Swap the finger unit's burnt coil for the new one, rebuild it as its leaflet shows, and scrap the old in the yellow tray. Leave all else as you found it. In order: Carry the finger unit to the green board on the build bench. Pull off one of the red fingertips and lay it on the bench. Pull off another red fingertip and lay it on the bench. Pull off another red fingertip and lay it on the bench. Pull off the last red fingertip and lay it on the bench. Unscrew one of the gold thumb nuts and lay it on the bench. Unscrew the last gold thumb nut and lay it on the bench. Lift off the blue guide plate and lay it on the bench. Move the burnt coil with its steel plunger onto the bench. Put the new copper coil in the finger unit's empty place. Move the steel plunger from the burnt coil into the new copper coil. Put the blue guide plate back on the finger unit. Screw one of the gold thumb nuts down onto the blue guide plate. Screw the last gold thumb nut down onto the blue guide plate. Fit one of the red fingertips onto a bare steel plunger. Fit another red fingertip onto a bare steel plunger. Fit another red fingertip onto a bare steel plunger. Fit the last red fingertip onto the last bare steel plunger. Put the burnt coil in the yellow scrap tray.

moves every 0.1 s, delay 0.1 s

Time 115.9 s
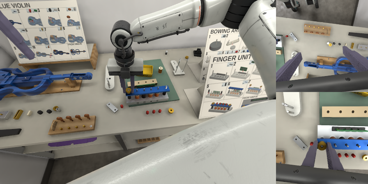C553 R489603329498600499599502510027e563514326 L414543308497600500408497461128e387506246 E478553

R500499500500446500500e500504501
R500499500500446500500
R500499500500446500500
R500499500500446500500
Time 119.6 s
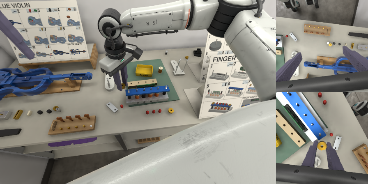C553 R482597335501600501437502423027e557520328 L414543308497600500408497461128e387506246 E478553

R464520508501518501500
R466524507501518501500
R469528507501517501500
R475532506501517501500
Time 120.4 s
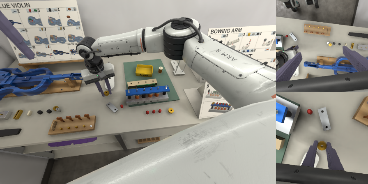C553 R460619340502600501408502461027e530534322 L414543308497600500408497461128e387506246 E478553

R500512500500501500515
R500505500500500500514
hold
hold
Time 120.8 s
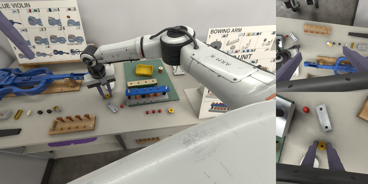C553 R459625340501600501407502463040e529538322 L414543308497600500408497461128e387506246 E478553

hold
hold
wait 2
R501491500
R502480500500502500507
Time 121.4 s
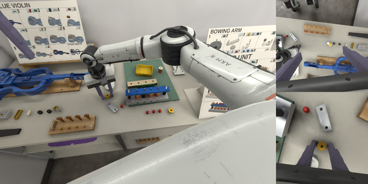C553 R460625340501600501407502462041e530538322 L414543308497600500408497461128e387506246 E478553

R505466500500511500500
R511456499500521500500
R523455498500529500500
R534461498499535500500e536470508
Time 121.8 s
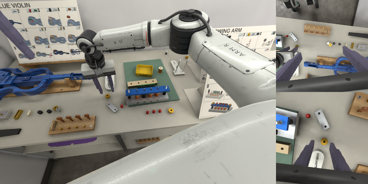C553 R464609339501600502401501484048e534530324 L414543308497600500408497461128e387506246 E478553

R541469497499538500500e541475507
R547476496499537499500e546482505
R550483496499536499500e548485502
R552488496499537499500e551487498
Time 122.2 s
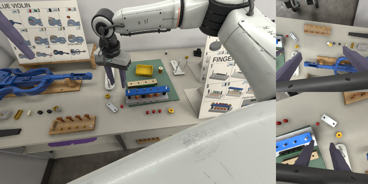C553 R483596337501600501408501538048e553519327 L414543308497600500408497461128e387506246 E478553

R553493497499538500500
R553498497499540500500
R550504496499543499500
R543508496499544499500
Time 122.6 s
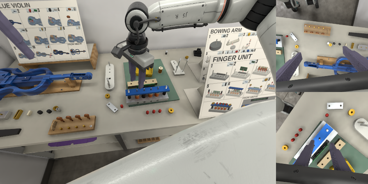C553 R506594335500600500445501584048e576515325 L414543308497600500408497461128e387506246 E478553

R528511498499535499500
R514510499499522499500e509501497
R505506499499510499500e502498499
hold
